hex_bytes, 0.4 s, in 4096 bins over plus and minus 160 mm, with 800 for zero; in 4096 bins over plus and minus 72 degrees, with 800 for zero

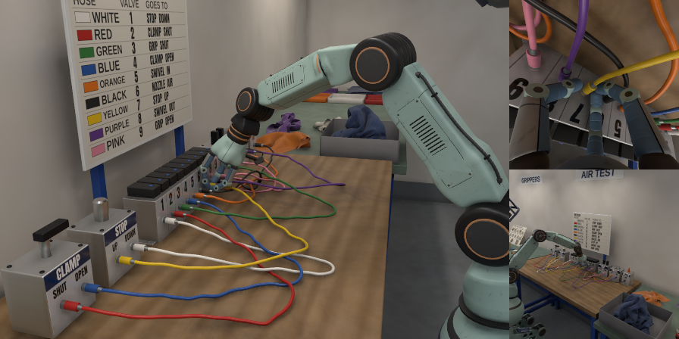R -122 410 1159, -49 87 11, -22 0 -98, 15, tips 0 -28 144, 9 4 146, -4 7 145. Base. Camera 461, 0 30 95, 100 1 0

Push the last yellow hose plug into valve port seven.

7DC8046C1800800800DEB8007E17FD83282C8118D88487D6800800800
